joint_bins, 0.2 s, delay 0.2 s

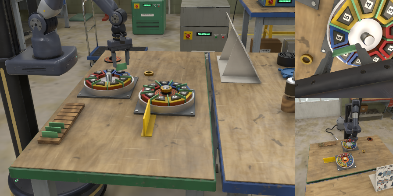R joints 11 38 98 -1 43 41, 464 -77 113, 0 -1 -100, -77 -63 1, 57. Torso joints 590. Base. Camera 813 -1547 641, -14 89 -43, 99 14 -3

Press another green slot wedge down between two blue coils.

127 128 128 128 128 129 114 128 128 128 128
